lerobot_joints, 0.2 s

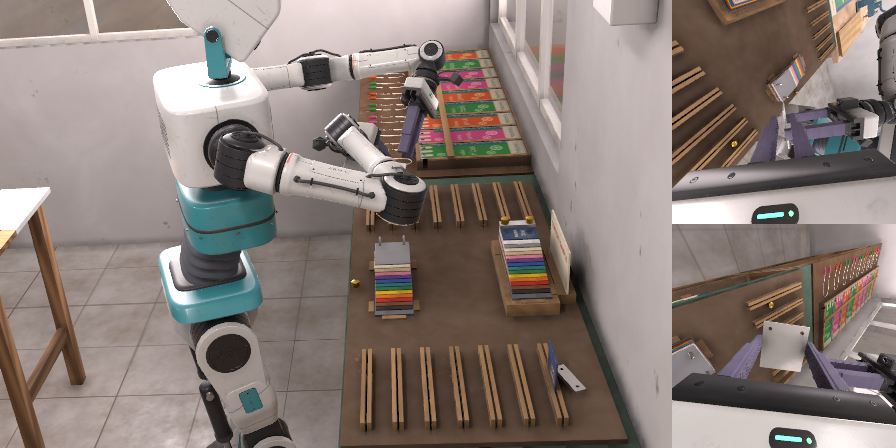R joints 73 28 -84 127 -139 70 -34, 431 59 183, 50 51 -71, 50 50 71, 79. L joints 83 17 -71 45 118 -108 -9, 499 73 229, -50 -50 -71, -50 -50 71, 22. Torso joints 407. Base. Camera -173 -1738 1039, 23 86 -46, 95 -29 -7
{"right_j1.pos": 73.3, "right_j2.pos": 28.0, "right_j3.pos": -83.9, "right_j4.pos": 127.0, "right_j5.pos": -139.3, "right_j6.pos": 69.8, "right_j7.pos": -33.6, "right_grip.pos": 62, "left_j1.pos": 83.1, "left_j2.pos": 17.0, "left_j3.pos": -71.3, "left_j4.pos": 44.7, "left_j5.pos": 118.3, "left_j6.pos": -108.5, "left_j7.pos": -9.1, "left_grip.pos": 17, "t1.pos": 406.9, "forward.pos": 0.0, "left.pos": 0.0, "turn_left.pos": 0.0}

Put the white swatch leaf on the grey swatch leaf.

{"right_j1.pos": 73.3, "right_j2.pos": 27.9, "right_j3.pos": -83.6, "right_j4.pos": 127.2, "right_j5.pos": -138.6, "right_j6.pos": 71.6, "right_j7.pos": -32.1, "right_grip.pos": 54, "left_j1.pos": 83.5, "left_j2.pos": 17.1, "left_j3.pos": -71.5, "left_j4.pos": 45.6, "left_j5.pos": 117.3, "left_j6.pos": -108.4, "left_j7.pos": -10.3, "left_grip.pos": 17, "t1.pos": 406.9, "forward.pos": 0.0, "left.pos": 0.0, "turn_left.pos": 0.0}
